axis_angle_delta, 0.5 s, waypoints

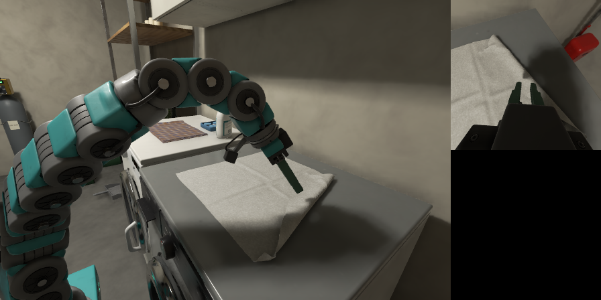R 601 -288 912, 51 -27 -81, -48 -87 -1, 19. Camera 233 -537 1155, 53 77 -37, 83 -56 2

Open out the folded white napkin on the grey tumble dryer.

position: 15.4 8.6 -1.1; rotation: -0.25 -0.46 0.85 13.7; gripper: 2.2
